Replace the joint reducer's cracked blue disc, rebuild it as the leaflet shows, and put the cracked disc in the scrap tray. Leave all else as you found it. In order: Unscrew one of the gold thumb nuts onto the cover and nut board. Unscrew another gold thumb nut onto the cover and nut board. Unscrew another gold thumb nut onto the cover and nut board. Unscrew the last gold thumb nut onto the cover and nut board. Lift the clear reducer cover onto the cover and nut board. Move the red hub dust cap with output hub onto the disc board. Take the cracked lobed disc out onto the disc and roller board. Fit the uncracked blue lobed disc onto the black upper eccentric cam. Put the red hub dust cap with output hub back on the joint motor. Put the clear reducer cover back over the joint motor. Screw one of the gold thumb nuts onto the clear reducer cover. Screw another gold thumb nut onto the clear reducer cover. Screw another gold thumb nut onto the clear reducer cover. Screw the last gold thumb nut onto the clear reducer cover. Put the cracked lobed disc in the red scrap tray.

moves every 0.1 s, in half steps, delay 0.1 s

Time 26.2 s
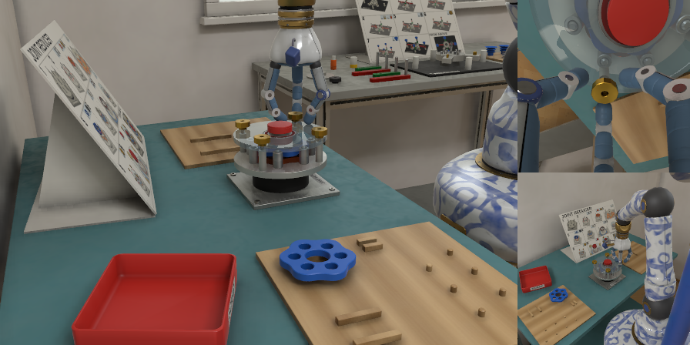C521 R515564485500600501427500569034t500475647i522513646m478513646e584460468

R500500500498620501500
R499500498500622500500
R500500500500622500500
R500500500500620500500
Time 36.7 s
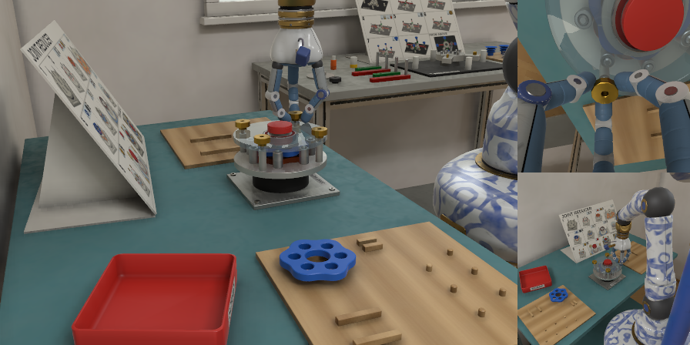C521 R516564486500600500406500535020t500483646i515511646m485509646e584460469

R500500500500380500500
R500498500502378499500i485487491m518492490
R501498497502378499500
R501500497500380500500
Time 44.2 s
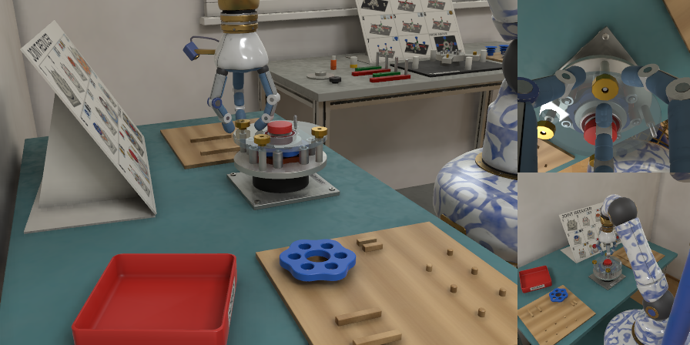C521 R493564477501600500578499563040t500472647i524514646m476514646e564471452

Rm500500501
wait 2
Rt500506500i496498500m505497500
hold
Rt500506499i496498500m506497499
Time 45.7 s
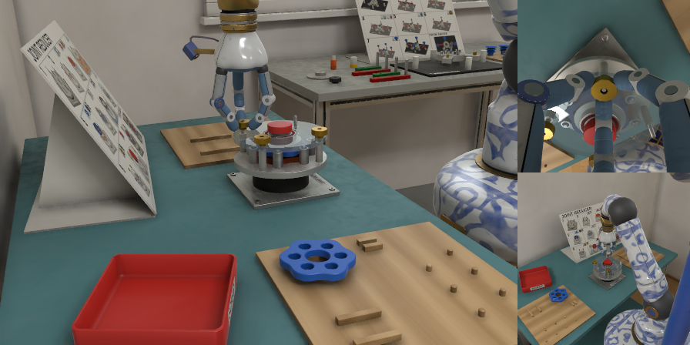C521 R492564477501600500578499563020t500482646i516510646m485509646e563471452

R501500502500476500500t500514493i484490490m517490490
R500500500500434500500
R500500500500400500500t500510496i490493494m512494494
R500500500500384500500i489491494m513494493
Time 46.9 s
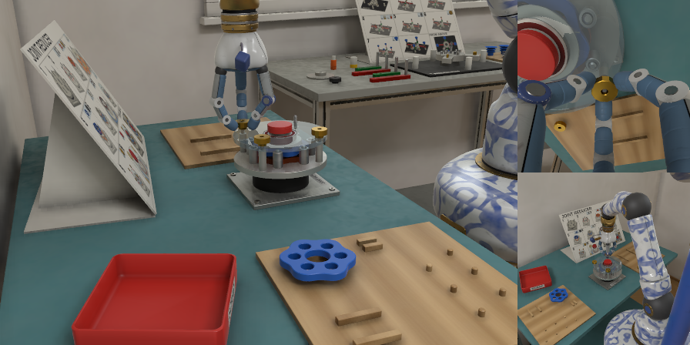C521 R492564478500600500406500535020t500483646i516510646m485509646e566468463

R500500500500378500500
R500500500500380500500
R500500500502380499500
R500500500502380499500
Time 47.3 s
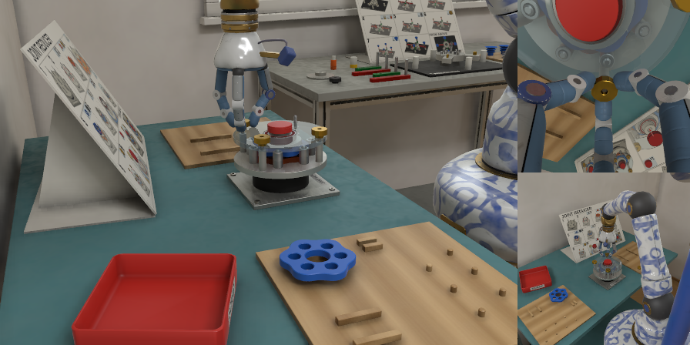C521 R492564478500600500414500449020t500483646i516510646m485509646e566468468

R500500500500378500500
R500500500500382500500
R500500500501380502500
R500500500501380502500
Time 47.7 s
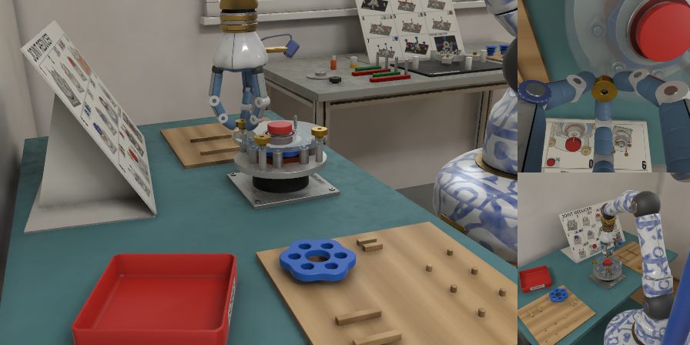C521 R492564478500600500487500401020t500482647i516510646m485508646e566468472

R500498500500380500500
R501500502502380499500
R501500502500382500500
R501500502500386500500
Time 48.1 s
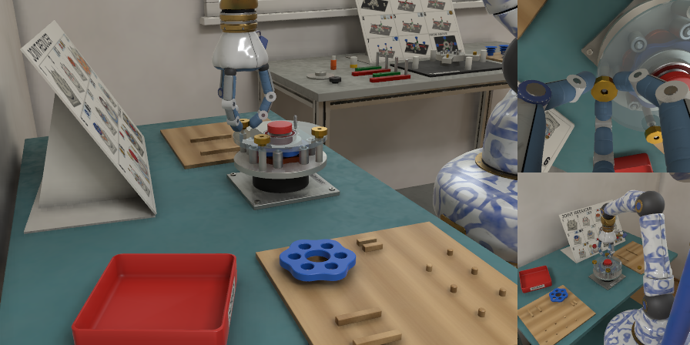C521 R492564477500600500569500428020t500482647i515510646m485508646e567469477

R501500502500414500500m518492490
R501500502500460500500
R501500502500488500500
hold
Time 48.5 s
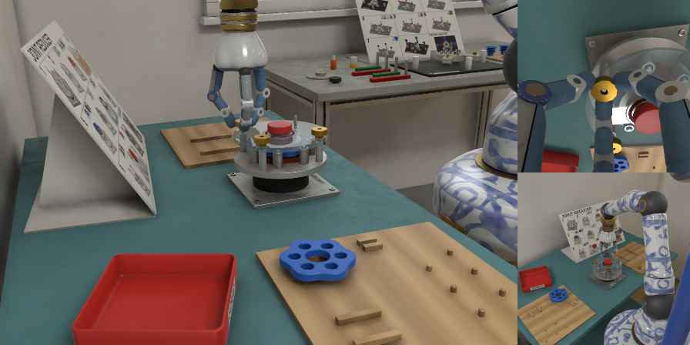C521 R492564477500600500596500470020t500482647i516510646m485509646e567469480

hold
R501500502500504500500t500507497i492494496m509495496
Rt500499500i499500500m501500500
R501500502500504500500i501500500m499500500
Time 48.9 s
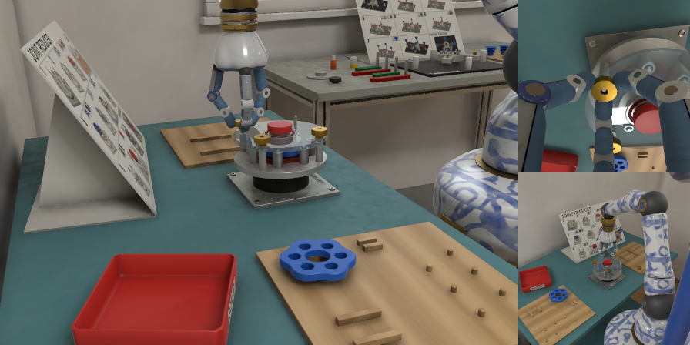C521 R492564477500600500595500470020t500482647i516510646m484509646e567469480

R501500502500514500500t500499500i501501500m499501500
R500500500500548500500t500498500i502501500m499501500
R500500500500586500500t500498500i503502500m498501500
R500500500500610500500t500495499i504502500m496502499
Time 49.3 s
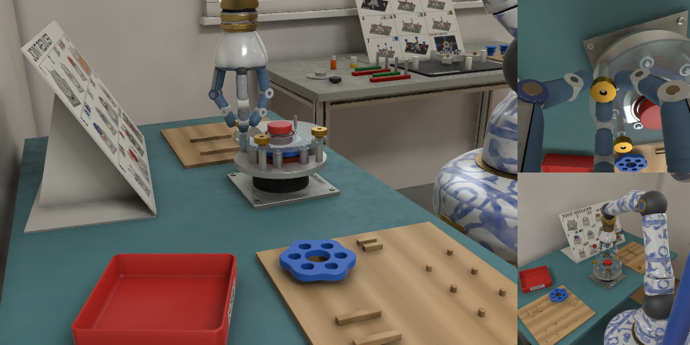C521 R492564478500600500585500447025t500479647i518511646m482511647e567469479

R500500500500616500500m495502499
R500500500498620501500t500497500
R500500500498620501500m499501500
R500500500499620498500
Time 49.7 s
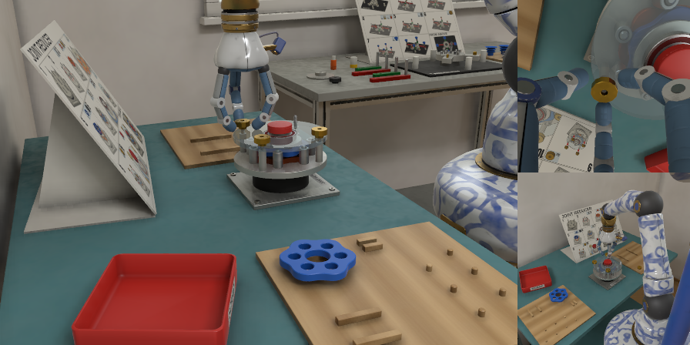C521 R492564478499600500515500401034t500475646i521512646m478513646e567468475

R499500498499620498500
R500500500500620500500
R502500499500620500500i501500500
R502500499498620501500
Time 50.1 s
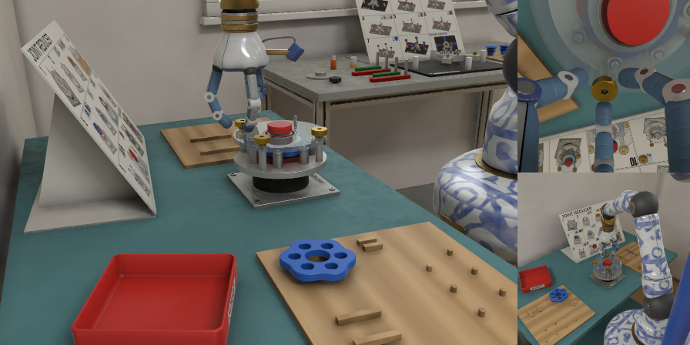C521 R492564478500600500432500427034t500475647i521512646m478513646e567468470

R500500500498620501500
R500500500497622499500
R500500500499620498500
R500500500500618500500
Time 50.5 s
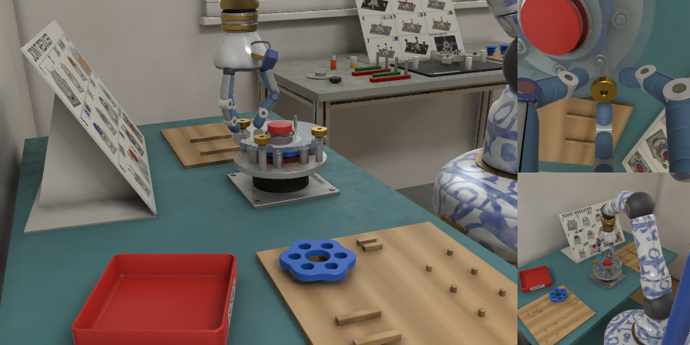C521 R492564478500600500400500508034t500475647i522512646m478513646e566468466

R500500500500620500500
R500500500498620501500
R500500500500620500500
R500500500500620500500
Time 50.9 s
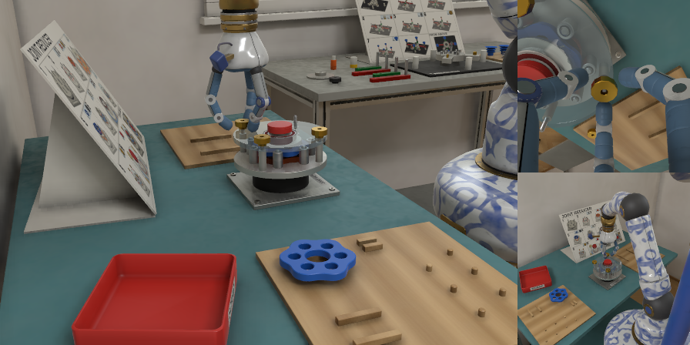C521 R492564477500600500444500583034t500475647i522512646m478513646e565469462

R500500500500620500500
R500500500500622500500
R500500500500620500500
R500500500500614500500
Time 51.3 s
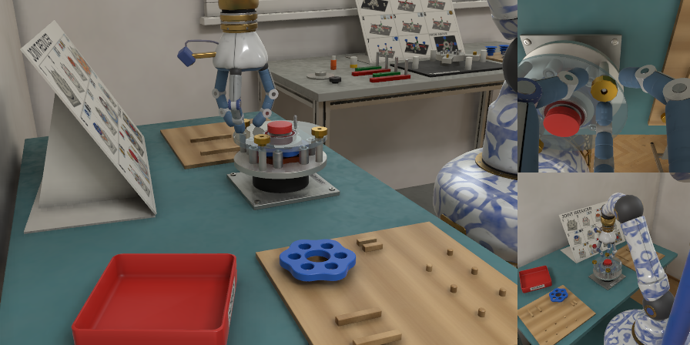C521 R492564477501600500529500596034t500475647i522512646m478513646e564470457

R500500500500602500500
R500500500501562502500
hold
R502500499500502500500
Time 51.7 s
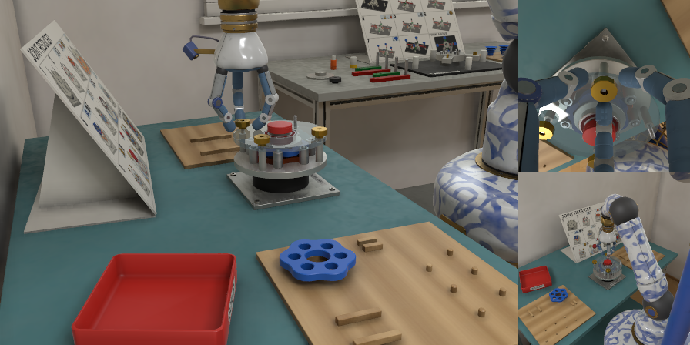C521 R492564477500600500578500562034t500475647i522512646m478513646e564471453

R500500500
Rt500503500i498499500m501499500
Rt500505500i496498500m503498500
Rt500505500
Rt500505500i496498500m503498500
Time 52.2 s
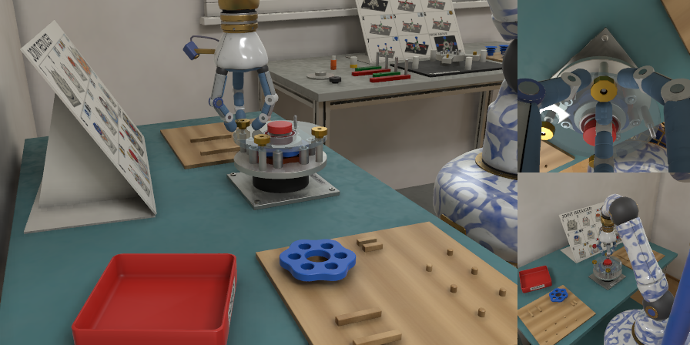C521 R492564477500600500578500563029t500478647i520511646m480512646e564471453

Rt500505500i496498500m503498500
Rt500503499i496498500m503498500
Rt500500499i501500500m503498500
Rm504498500
Rt500505499i495497498m502499499
Rt500510496i489494495m507496496
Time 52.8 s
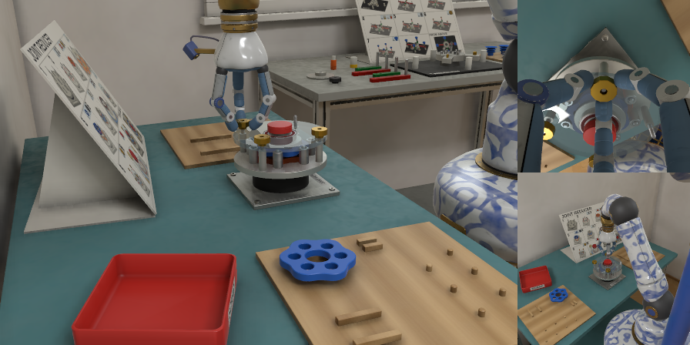C521 R492564477500600500578500563024t500480647i518510647m484509647e564471453

R500500500500494500500t500511496i488493495m509495495
R500500500500456500500
R501500502500412500500
R503500501500388500500t500510496i488492494m510494495
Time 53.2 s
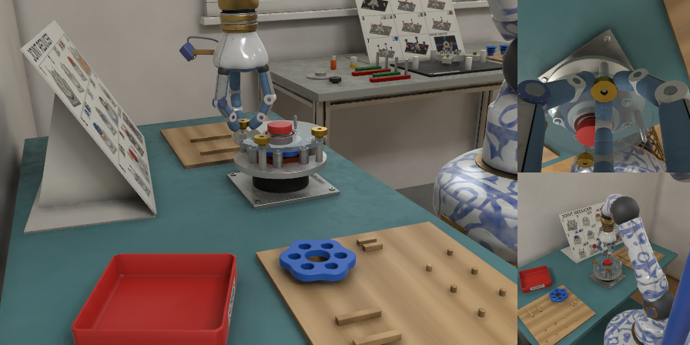C521 R492564477500600500562500578020t500482646i516510646m484509646e564471454

R502500499502382499500t500511495i487491493m512493494
R500500500502380499500t500513494i486490492m513493493
R500500500500380500500
R501500502500380500500t500512495
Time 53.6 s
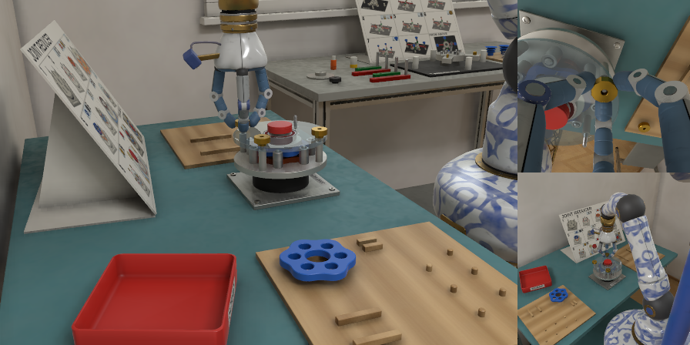C521 R492564477500600500480500598020t500483646i516510646m484509646e565469459

R500500500500378500500
R500500500500378500500
R500500500500380500500
R500500500502380499500
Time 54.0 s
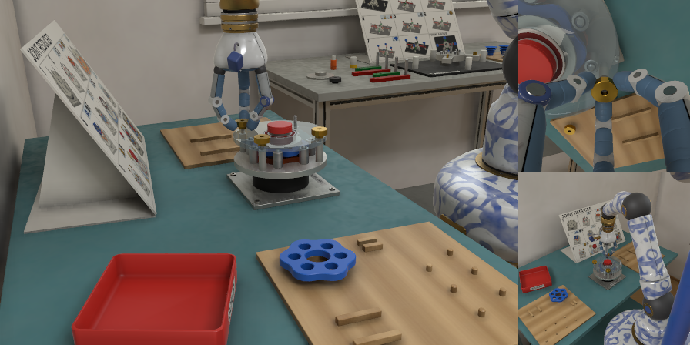C521 R492564477500600500411500545020t500483646i516510646m484509646e566468463

R500500500502380499500
R500500500500378500500
R500498500500378500500i487489492m514493493
R500498500500378500500
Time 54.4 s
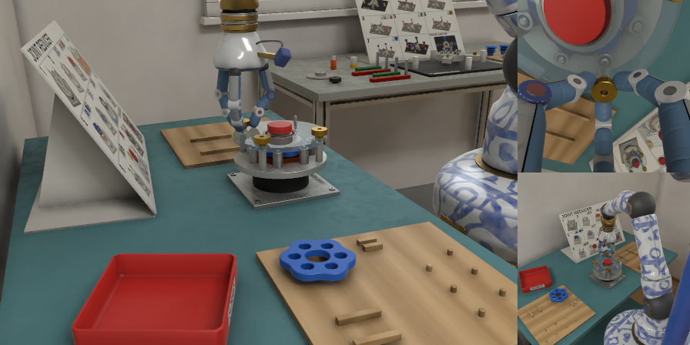C521 R492564478500600500409500458020t500483646i515510646m484509646e566468468

R500500500500380500500
R500500500500382500500
R500500500501380502500
R500500500501380502500
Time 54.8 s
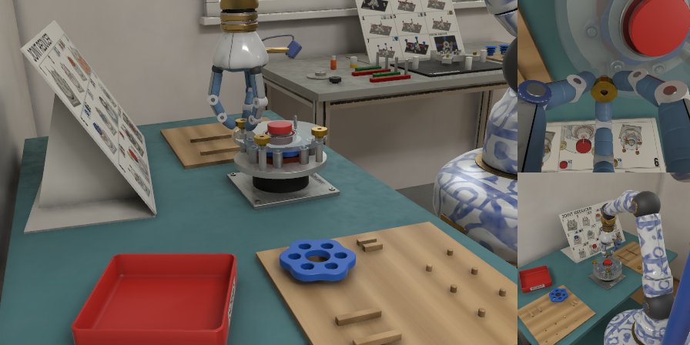C521 R492564478500600500475500403020t500483647i516509646m484509646e567468472

R502498499502378499500
R500500500502380499500
R500500500500380500500
R501498502500384500500
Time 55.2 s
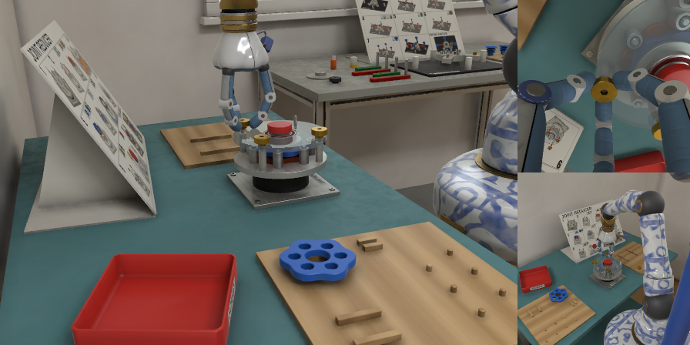C521 R492564477500600500560500420020t500482647i516509646m484509646e567468476

R501500502500394500500
R500500500500434500500
hold
hold
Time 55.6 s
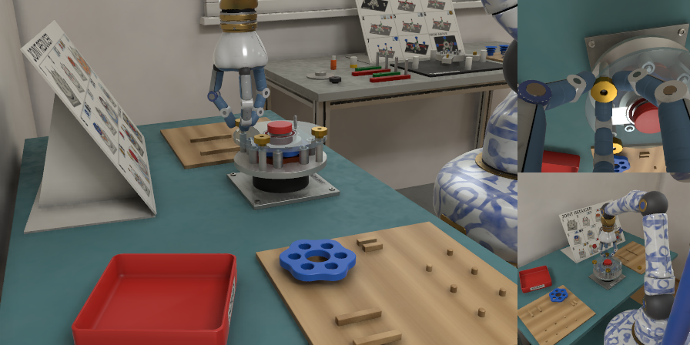C521 R492564477500600500595500470020t500482647i516509646m484509646e567469480

Rt500508496i491491495m509495495
Rt500506498i494493497m507496497
Rt500502499i498498499m502499499
R501500502500502500500t500499500i500501500m500501500
R501500502500504500500i501501500m499501500
R500500500500512500500t500499500i501501500m499501500
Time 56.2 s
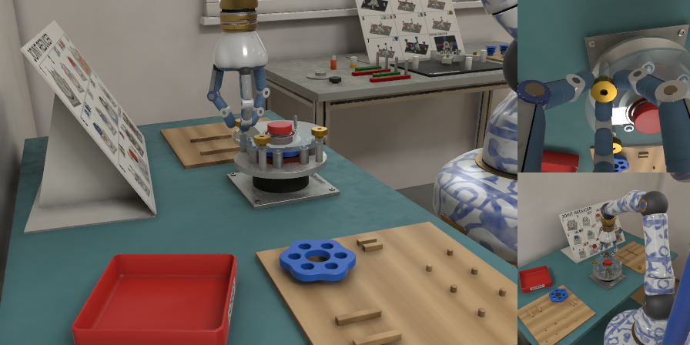C521 R492564478500600500595500469022t500481647i517509647m483510646e567469480

R500500500500546500500t500498500i502501500m499501500
R500500500500586500500t500494500i504502500m496502500
R500500500500608500500i504502500m495502500
R500500500498618501500t500497500
